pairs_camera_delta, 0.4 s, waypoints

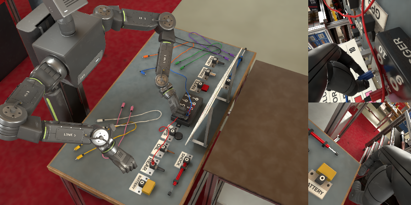R -106 251 1320, 3 62 78, 88 35 -31, 5, tips 15 26 91, 15 52 92, 5 37 62, -8 34 56, -18 32 50. L 157 60 1637, 84 47 27, 22 -76 61, 2, tips 12 -29 104, 13 -50 106, 6 -38 55, -8 -35 49, -18 -34 45. Base. Camera 1381, -3 -63 -78

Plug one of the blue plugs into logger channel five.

R: position x=+0 y=+0 z=+0 grip=-1 thumb thumb_x=+0 thumb_y=+0 thumb_z=+0 index index_x=+0 index_y=+0 index_z=+0 middle middle_x=-1 middle_y=+0 middle_z=+0 ring ring_x=-1 ring_y=+0 ring_z=+0 little little_x=+0 little_y=+0 little_z=+0 | L: position x=-5 y=+2 z=+2 grip=-1 thumb thumb_x=+0 thumb_y=-9 thumb_z=-3 index index_x=+2 index_y=+10 index_z=-3 middle middle_x=+0 middle_y=+0 middle_z=-1 ring ring_x=+0 ring_y=-1 ring_z=-1 little little_x=+0 little_y=-1 little_z=-2 | base forward=+0 left=+0 turn_left=+0.0
